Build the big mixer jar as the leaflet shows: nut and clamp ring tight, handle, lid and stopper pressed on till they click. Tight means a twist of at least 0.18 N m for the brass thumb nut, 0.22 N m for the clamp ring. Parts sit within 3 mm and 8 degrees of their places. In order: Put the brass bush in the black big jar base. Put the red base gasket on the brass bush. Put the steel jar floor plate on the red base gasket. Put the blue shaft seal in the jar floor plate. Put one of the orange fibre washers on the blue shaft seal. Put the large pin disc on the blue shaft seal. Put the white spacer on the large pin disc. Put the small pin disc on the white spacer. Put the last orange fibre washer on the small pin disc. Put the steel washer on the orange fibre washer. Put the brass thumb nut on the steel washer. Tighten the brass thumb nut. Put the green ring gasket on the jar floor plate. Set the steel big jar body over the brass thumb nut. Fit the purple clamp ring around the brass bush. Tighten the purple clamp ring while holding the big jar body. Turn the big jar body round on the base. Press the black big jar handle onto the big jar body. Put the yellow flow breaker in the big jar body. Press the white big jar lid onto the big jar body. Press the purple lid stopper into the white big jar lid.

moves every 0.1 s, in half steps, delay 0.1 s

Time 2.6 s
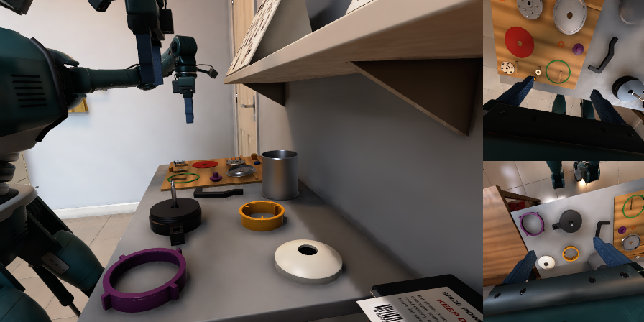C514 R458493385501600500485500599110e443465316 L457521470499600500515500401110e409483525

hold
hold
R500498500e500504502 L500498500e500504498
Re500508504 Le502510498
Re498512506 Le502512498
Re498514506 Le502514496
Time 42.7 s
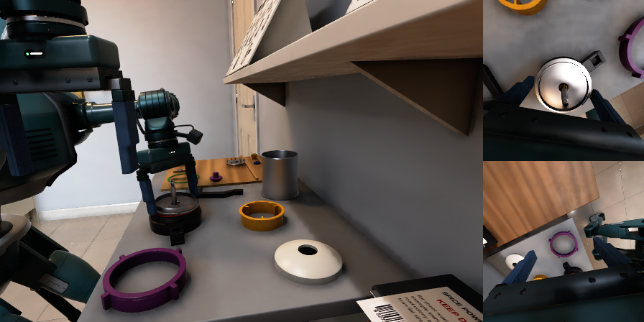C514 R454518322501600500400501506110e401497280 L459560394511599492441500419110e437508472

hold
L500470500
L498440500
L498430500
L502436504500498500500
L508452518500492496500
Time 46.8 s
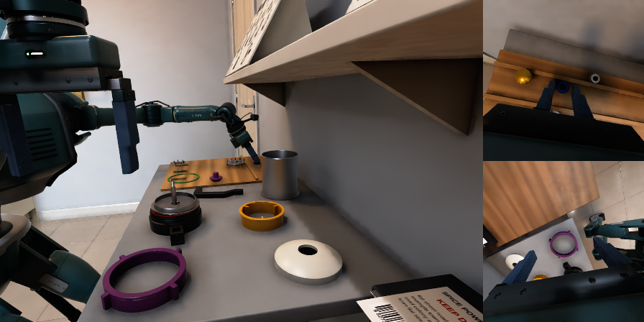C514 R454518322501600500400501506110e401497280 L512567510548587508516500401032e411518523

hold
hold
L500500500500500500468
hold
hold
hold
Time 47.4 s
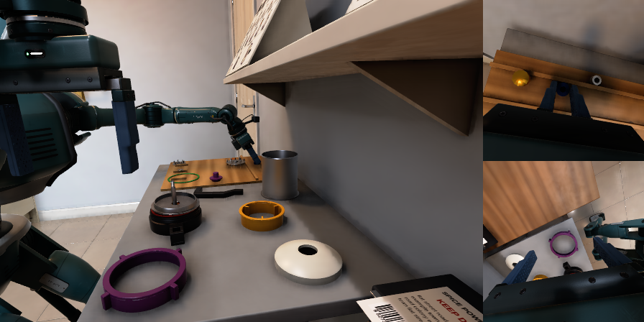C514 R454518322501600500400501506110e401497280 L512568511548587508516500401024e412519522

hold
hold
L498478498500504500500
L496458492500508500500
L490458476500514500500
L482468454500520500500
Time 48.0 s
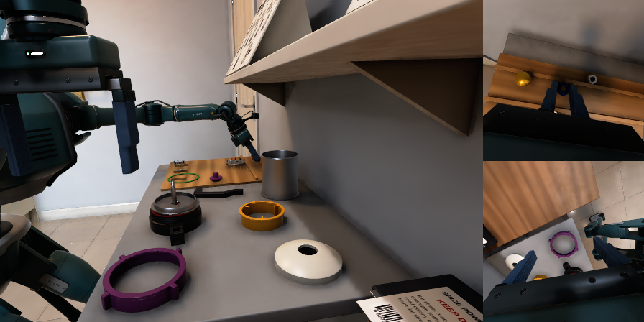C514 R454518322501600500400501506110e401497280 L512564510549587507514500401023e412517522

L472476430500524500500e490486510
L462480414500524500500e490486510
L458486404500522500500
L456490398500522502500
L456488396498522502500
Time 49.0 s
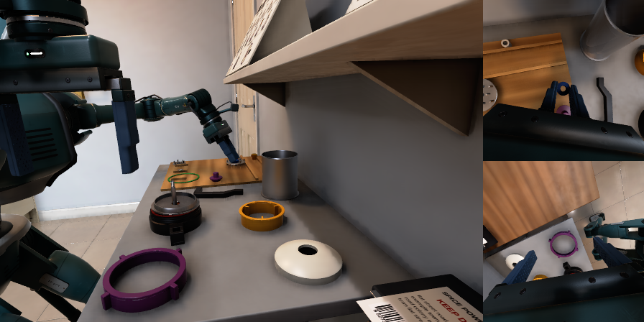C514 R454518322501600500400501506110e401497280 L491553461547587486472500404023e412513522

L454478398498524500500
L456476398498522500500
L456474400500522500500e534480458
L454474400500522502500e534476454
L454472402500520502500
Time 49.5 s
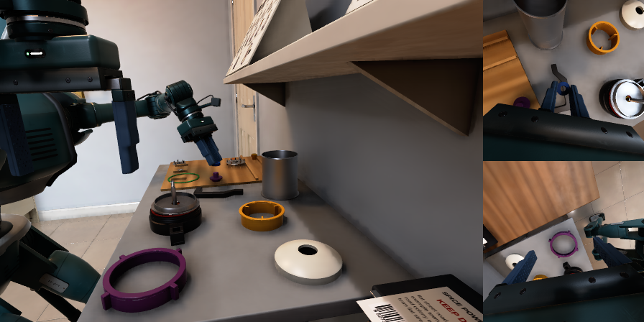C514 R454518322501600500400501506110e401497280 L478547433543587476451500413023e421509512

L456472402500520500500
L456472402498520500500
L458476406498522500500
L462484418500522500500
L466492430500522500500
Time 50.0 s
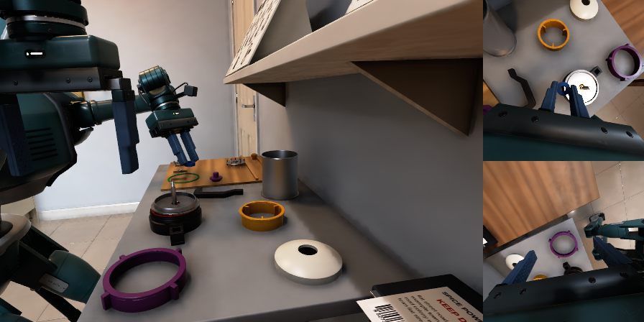C514 R454518322501600500400501506110e401497280 L466539406537587468435500424023e430503496

L476508450498520500500
L486520470498518500500
L494516488500512500500
L498506496
hold
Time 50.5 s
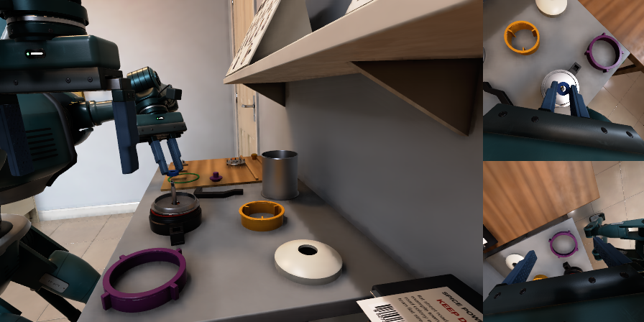C514 R454518322501600500400501506110e401497280 L460541394531587462423499436023e433505488

hold
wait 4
L502504500
L502508500
L500510500
L500510502
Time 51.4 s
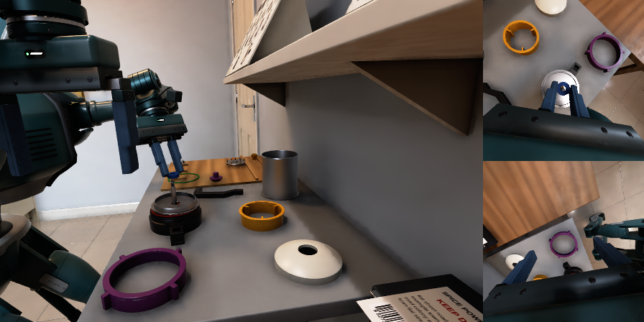C514 R454518322501600500400501506110e401497280 L460542394531587462423499436023e433505488

L500512502
L500512500
L500510498
L500514500
L500518500
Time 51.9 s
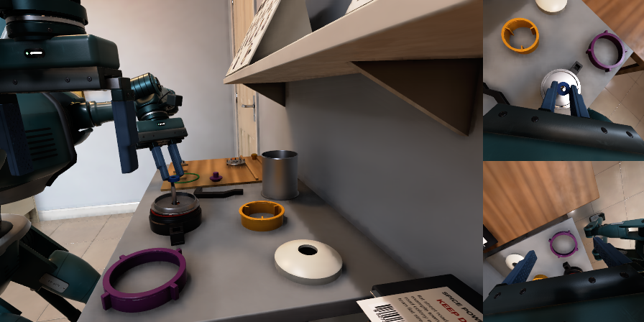C514 R454518322501600500400501506110e401497280 L460544394531587462423499436023e433506489

L500524500
L502502500500500500500
L500502500502500502500
hold
hold
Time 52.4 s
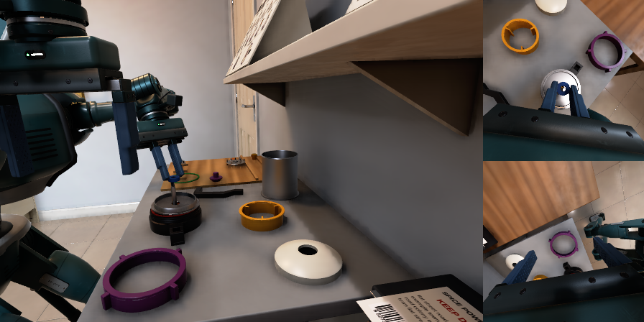C514 R454518322501600500400501506110e401497279 L460544394531587461423499436023e433507489

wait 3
L500506498
L500510498
L498516498502500502500
L498520498
L498526498
L498530498
L502502500500500502500
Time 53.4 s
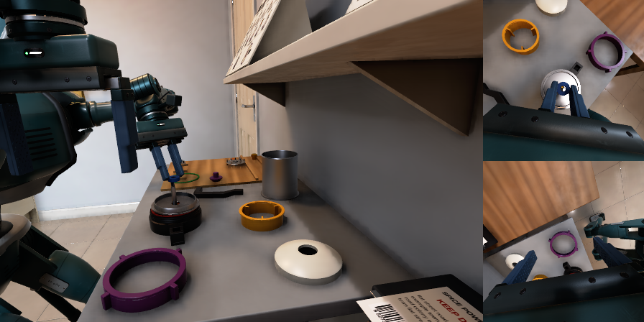C514 R454518322501600500400501506110e401497280 L460544394532586461423500436023e433507489

L500500500502500502500
hold
hold
hold
hold
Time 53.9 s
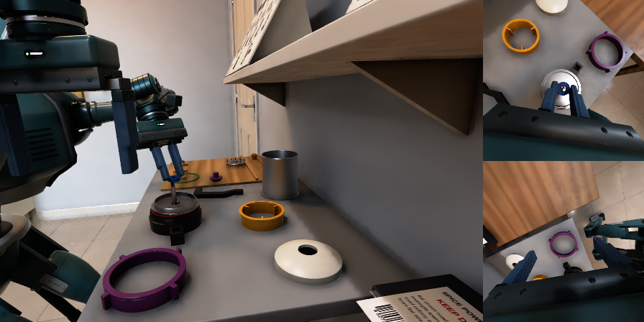C514 R454518322501600500400501506110e401497280 L460544394532587462423500436023e433507489

L500502498502502502500
L498504498
L498506498
hold
L498508498
hold
L500508500
L500508498
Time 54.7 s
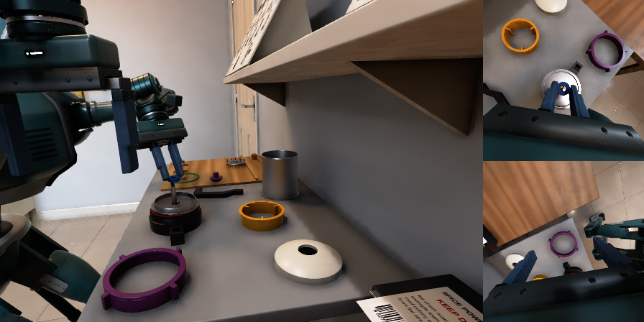C514 R454518322501600500400501506110e401497280 L460544394531587462423500436023e433506489

L498508496
hold
L498508498
L496508500
hold
L498508500
hold
L500508502
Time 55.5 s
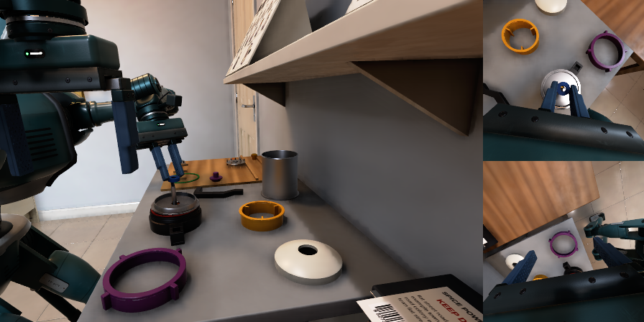C514 R454518322501600500400501506110e401497280 L460544394531587462423500436023e433506489

hold
L502508502
L504508500
hold
L502508498
L504508498
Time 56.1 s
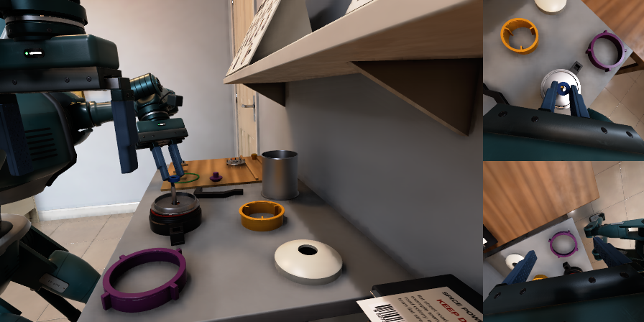C514 R454518322501600500400501506110e401497280 L460544394531587462423499437023e433507489

L504508496
L502508496
L500508494
hold
L498508496
L496506496
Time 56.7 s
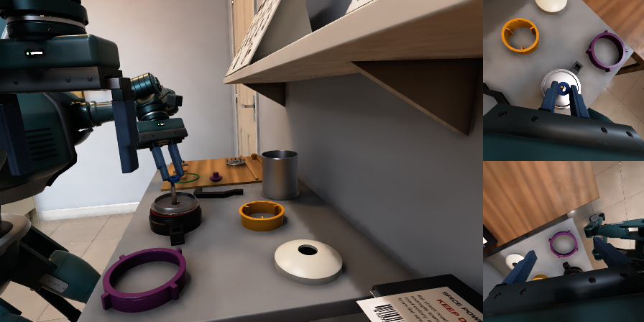C514 R454518322501600500400501506110e401497280 L460544394531587462423500436023e433506488

L494508496
L494508498
L494508500
L492508502
hold
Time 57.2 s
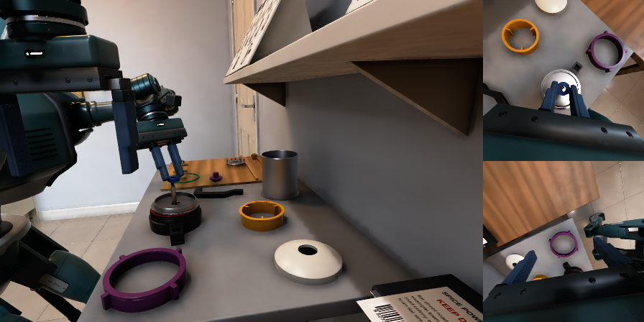C514 R454518322501600500400501506110e401497280 L460544394532587462423500436023e433506489

L498506504
L504500502
L502504502
L500506500
L500508500
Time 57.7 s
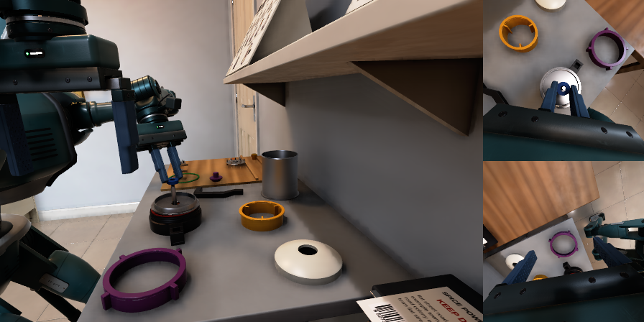C514 R454518322501600500400501506110e401497280 L459546394531587462423499437023e433507489

L500508500
L500508500
L500508500
L500510500
L500510500
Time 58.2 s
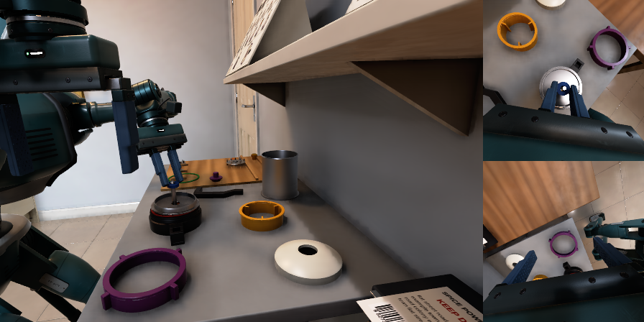C514 R454518322501600500400501506110e401497280 L459548394531587462423500436023e433508489

L500512500
L500514500500500502500
L500512500
hold
L500502502500500500500
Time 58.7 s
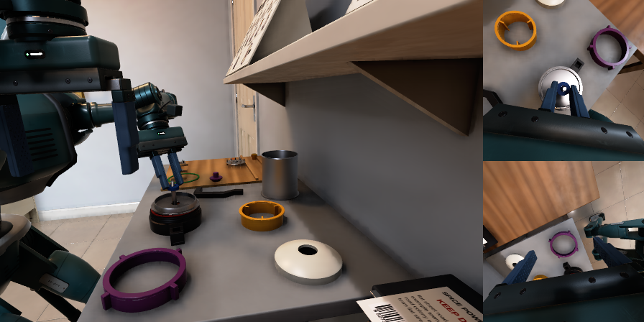C514 R454518322501600501400501506110e401497280 L459549394530587461423499437023e433509490

L500502500
L500504500
L500506500500500500500
L500506500
L500506500498500500500
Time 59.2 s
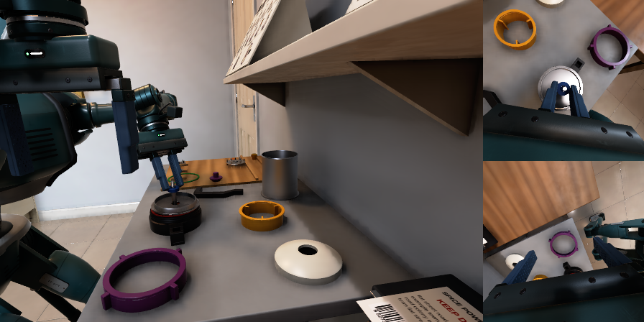C514 R454518322501600500400501506110e401497280 L459550394531587461423499437023e433510490

L500506500
L502508500
L502508500
L500508500
L500510500
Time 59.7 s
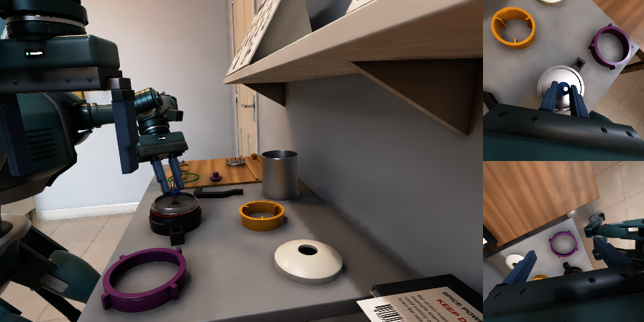C514 R454518322501600500400501506110e401497280 L459552394530586460423498437023e433511490

L500510500
L500508500
L500508500
L500508500
L500508500
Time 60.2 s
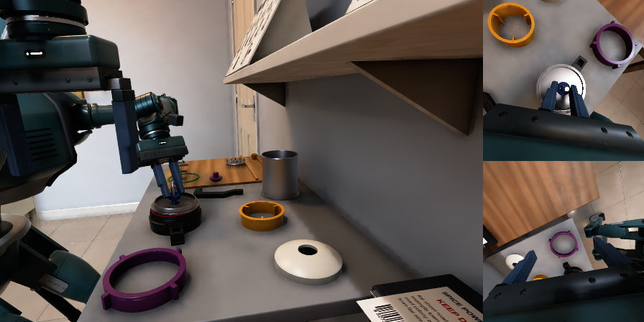C514 R454518322501600500400501506110e401497280 L459555394531586460423498437023e433512490

L500508500
L500508500
L500508500
L500508500
L500510500
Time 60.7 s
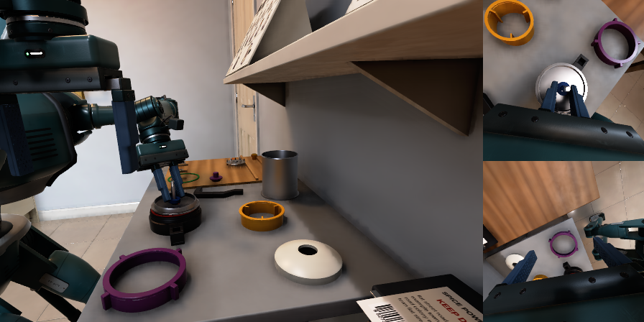C514 R454518322501600500400501506110e401497280 L459557394531586460423498437023e433514490

L500510500
L500510500
L500512500
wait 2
L500512502
L500510502
hold
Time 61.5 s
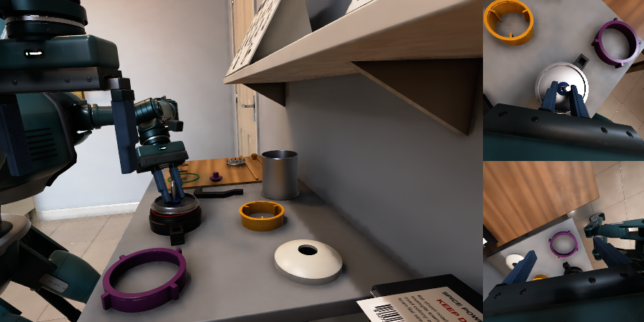C514 R454518322501600500400501506110e401497280 L459557394531586459423498437023e433514491

L500500500500500500500
hold
hold
hold
hold
L502502500500500500514
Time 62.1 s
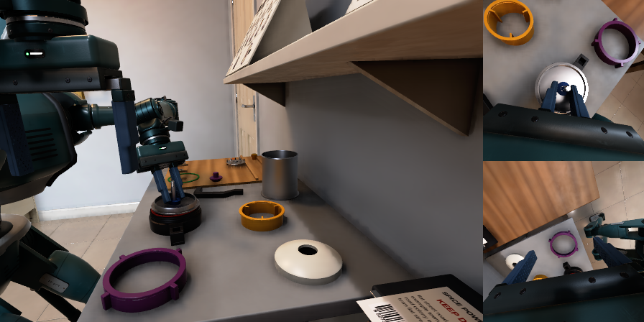C514 R454518322501600500400501506110e401497280 L459557394531586459423498437023e433514491

L502502500500500500511
L500500500
hold
hold
hold
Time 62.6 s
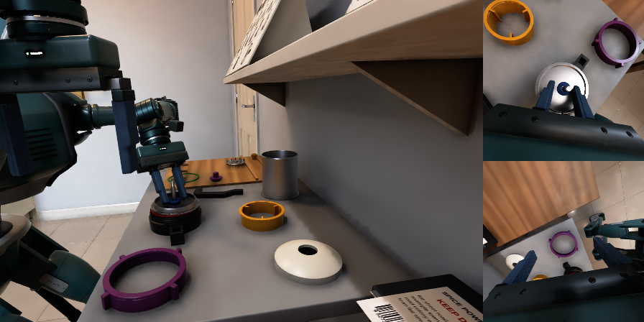C514 R454518322501600500400501506110e401497280 L460558394531586459423498437034e433514491

L500470500
L500442500
L500438500500498502500
L500446506502494504500
L504462524504484508500
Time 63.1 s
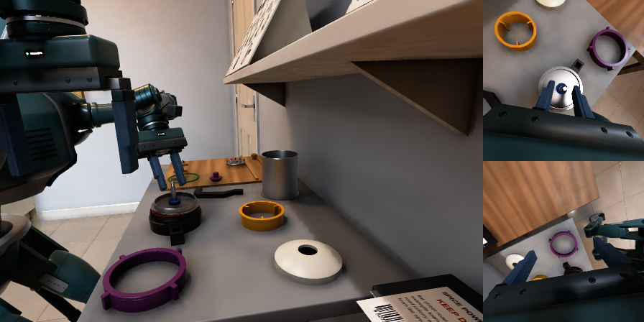C514 R454518322501600500400501506110e401497280 L460549394531586459423498436034e433509490

L508480544506476512503
L512496568506474514500
L516506586506472516500
L518516600506472516500
L520522606506472516500
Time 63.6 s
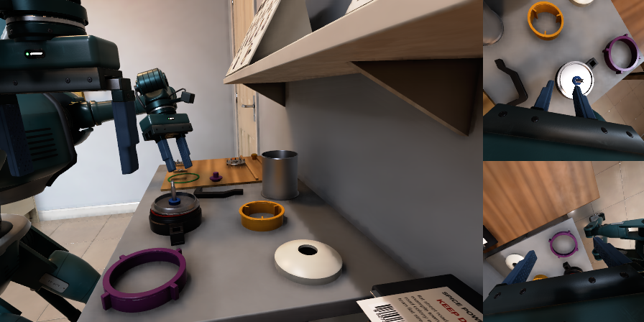C514 R454518322501600501400501506110e401497280 L462543409529591471439494421037e430505497

L518524608508470516500
L518522608508468516500
L518522608508466518500
L518520608508466518500
L518516608508468516500
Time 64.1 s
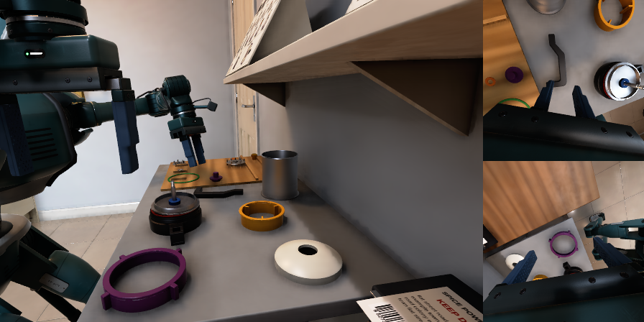C514 R454518322501600501400501506110e401497280 L467549439520597484466491406037e421508513

L518516608508470516500
L518516604508470516500
L516518600508470516500
L514522586508472514500
L510526568506474514500e494500506
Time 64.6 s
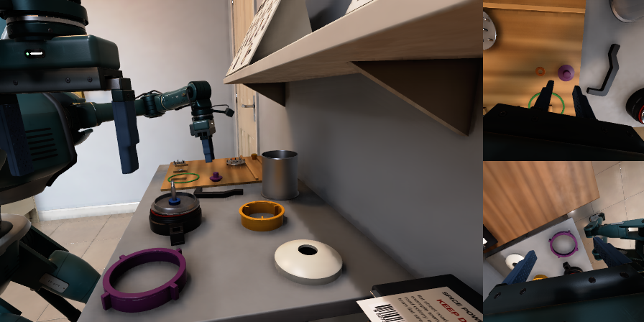C514 R454518322501600501400501506110e401497280 L472554468508600495497495400037e413510521

L506532544506478512500
L502534522504484508500
L500524506502492504500
hold
L500500500
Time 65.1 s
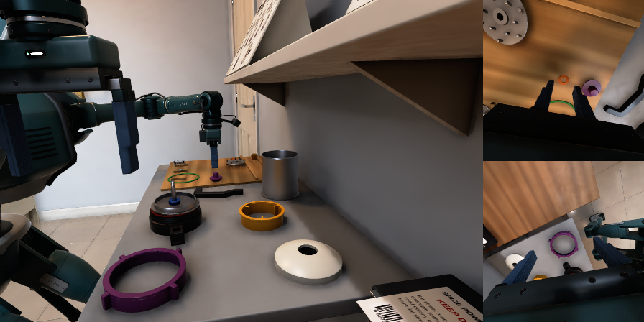C514 R454518322501600500400501506110e401497279 L473561479498600500515500401037e412511522

hold
hold
hold
L500520498502500500500
L500538498
L500538500
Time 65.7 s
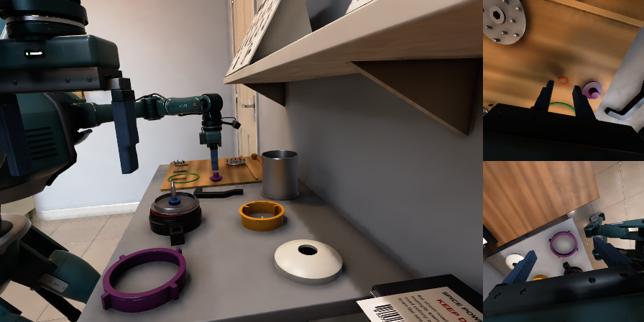C514 R454518322501600500400501506110e401497279 L473565479499600501515501401037e413512522

L500528500
L500514500
hold
hold
L500504500500498500478
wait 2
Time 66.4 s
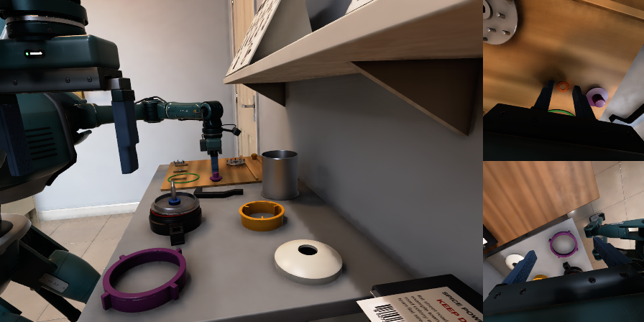C514 R454518322501600500400501506110e401497279 L473569479499600500515501401037e412514522

hold
hold
hold
L500504502500500500492
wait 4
L500478500500502500500
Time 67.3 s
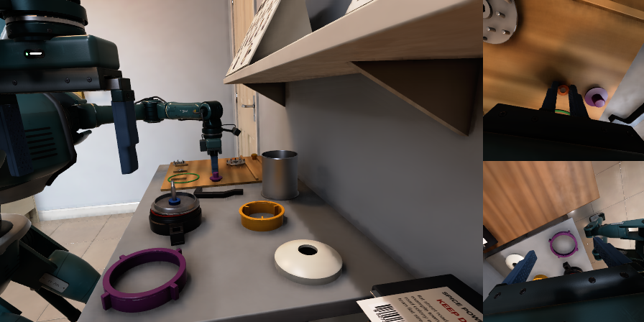C514 R454518322501600501400501506110e401497279 L473569479499600500515500401022e412515522

L500456494500506500500
L496446474500510500500
L490450452502512500500
L484452428502514500500
L480456410500516500500
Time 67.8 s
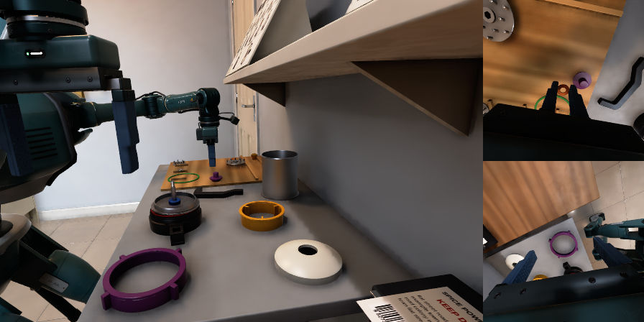C514 R454518322501600500400501506110e401497279 L472557471499600501508501400022e414510520

L482464400500516500500
L484470396500516502500e540474444
L484476394498516500500
L486478394498516500500
L486480394498516500500
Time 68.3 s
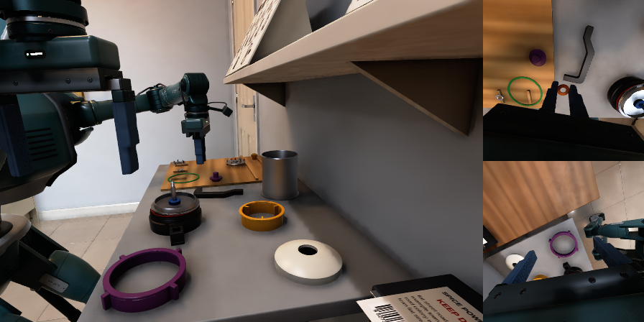C514 R454518322501600500400501506110e401497280 L467548443500600501492501400022e425504506

L488482392500514500500
L488480394500514500500
L486476396498514500500
L486476400498514500500
L488478404500514500500
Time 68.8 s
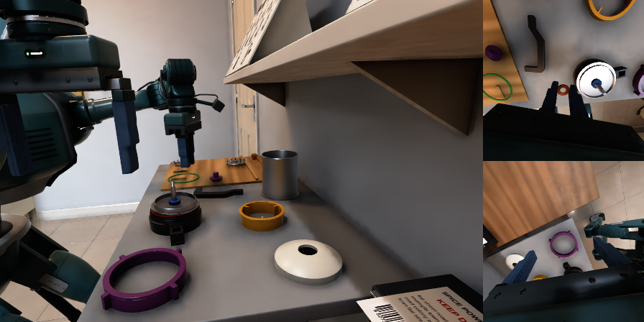C514 R454518322501600500400501506110e401497280 L463542413499600501478501402022e434500483

L490484416500512498500
L490494430498512498500
L494510452498512500500
L496522472500510500500
L498518490
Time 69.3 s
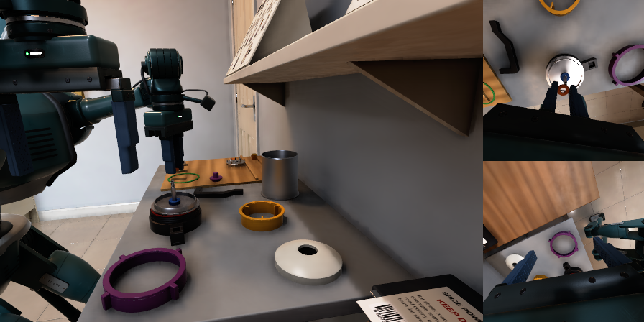C514 R454518322501600500400501506110e401497280 L461541394499600501466501406022e436498464

hold
L500500500498500500500
L500500500
hold
hold
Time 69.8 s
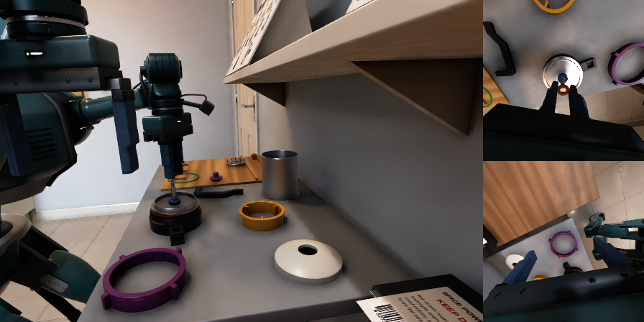C514 R454518322501600500400501506110e401497280 L461543394500600500465500406022e436499463

hold
L500502500
L498504500
L498506500500502500500
L500510500
L500512500
L500510500
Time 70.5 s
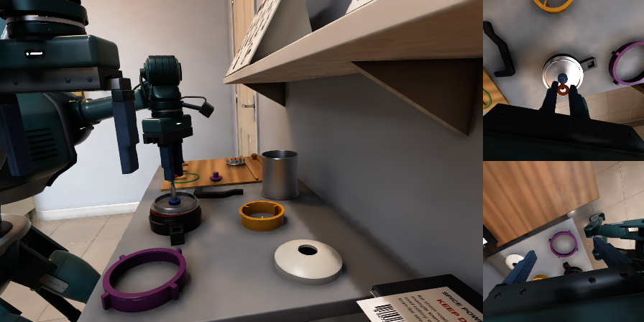C514 R454518322501600500400501506110e401497280 L460544394500600500464500407022e436500464

L500510500
L500512500
L500512500
L502514500
L502512500
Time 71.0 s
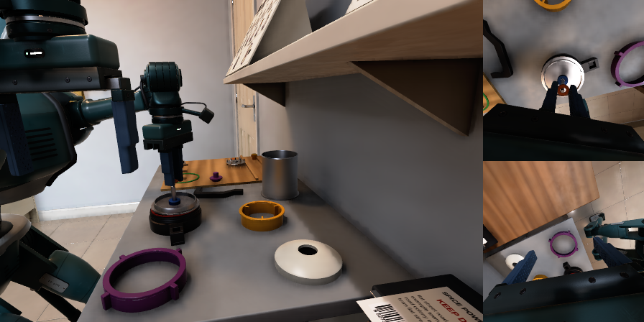C514 R454518322501600500400501506110e401497280 L460547394500600500464500407022e436501464

L502512500
L502512498
L500512498
L502512498
L502514498
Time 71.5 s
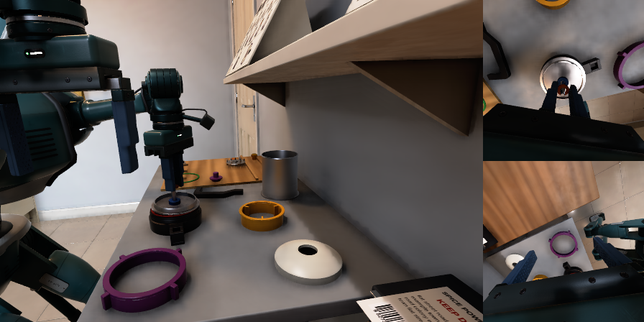C514 R454518322501600500400501506110e401497280 L460550394499600501464500407022e437503464

L502514498
L502514498
L502512498
L502512498
L502514498
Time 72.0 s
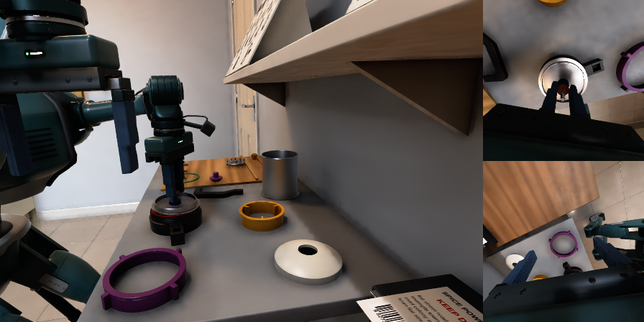C514 R454518322501600500400501506110e401497280 L460553394499600501464500407022e437505464

L502514498
L500512500
L500512500
L500512500
L500510500
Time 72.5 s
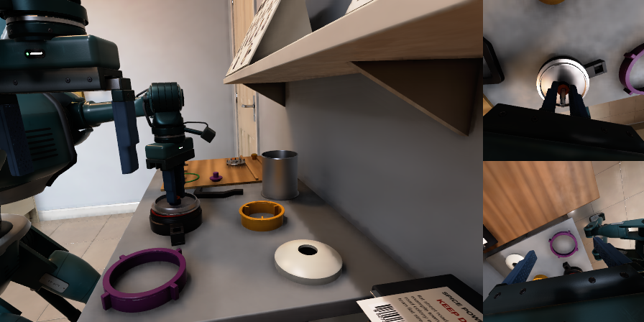C514 R454518322501600500400501506110e401497280 L460557394500600500464500407022e437506465

hold
hold
L500500500
hold
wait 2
L500502500500500500515
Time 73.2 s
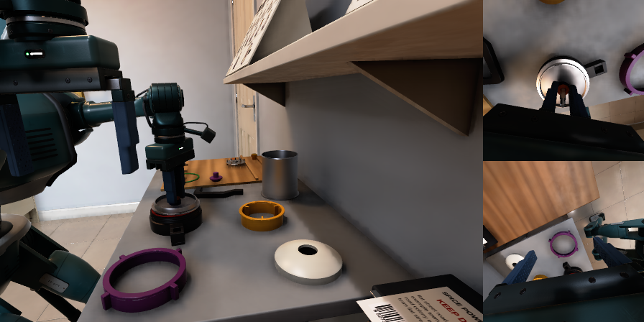C514 R454518322501600500400501506110e401497280 L460557394500600500464500407022e437506465

L500502500500500500509
hold
hold
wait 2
L490502504
L478504508
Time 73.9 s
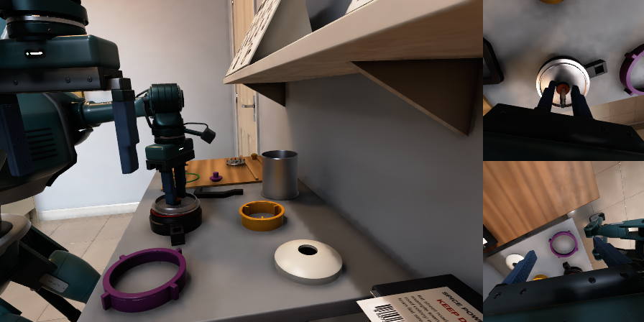C514 R454518322501600500400501506110e401497280 L460557394500600500464500407031e437506465

L476504508
L482502508
L484500506
L486500504
L492500504
